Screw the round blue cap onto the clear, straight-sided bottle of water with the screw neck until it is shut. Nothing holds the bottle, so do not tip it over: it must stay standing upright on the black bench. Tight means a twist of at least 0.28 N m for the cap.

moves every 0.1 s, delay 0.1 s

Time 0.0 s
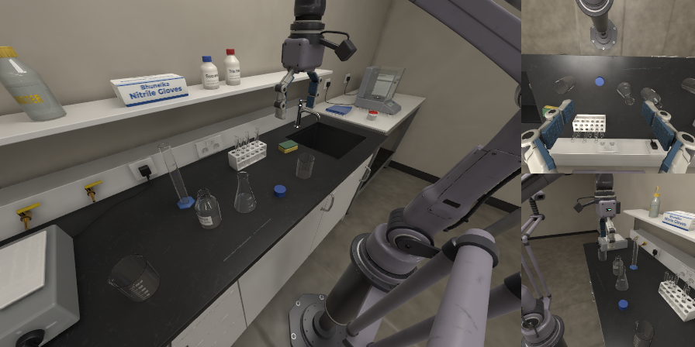C538 R520532358500600500427500432106

hold
R500506502500496500500
R499514504500490500493
R499525508500481500500
R498536511500473500495
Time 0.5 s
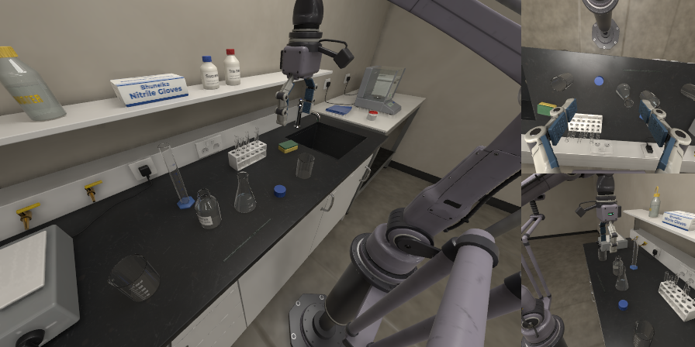C538 R520537359500600500435500424099

R497544514500468500500
R497547515500466500494
R498548515500464500500
R498548515501464500495
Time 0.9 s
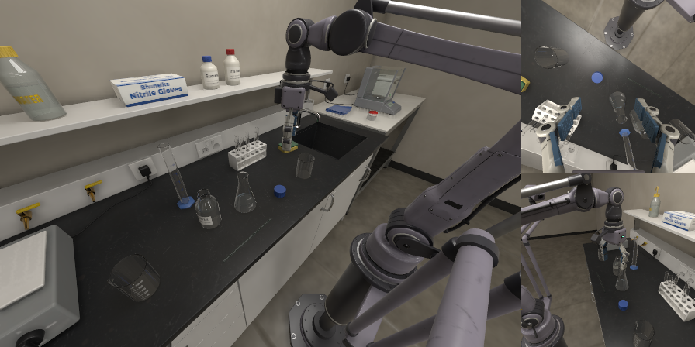C538 R519554364500600499472499404088

R497548516501464500500
R497548516500464500495
R497548515500464500500
R497548514501463500496
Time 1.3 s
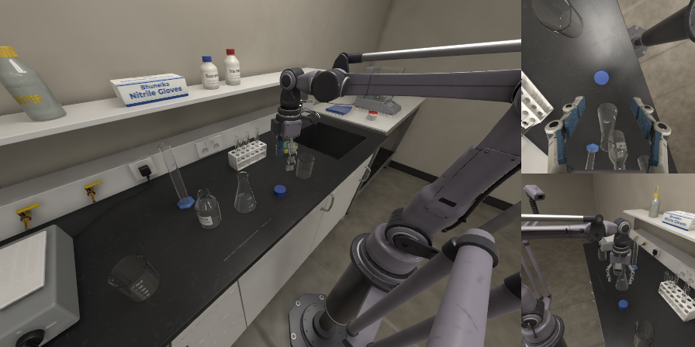C538 R518578372500600499533499406077

R498546511501465500500
R499542507500468499500
R499534504500475499500
R500523502500483500500
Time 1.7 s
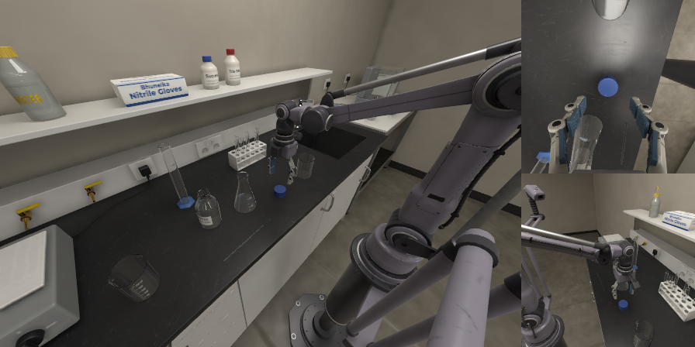C538 R517598377500600500575499434073

R500513500500490501500
R500505499501496500503
R500500500501499500503
R500499500500500500503
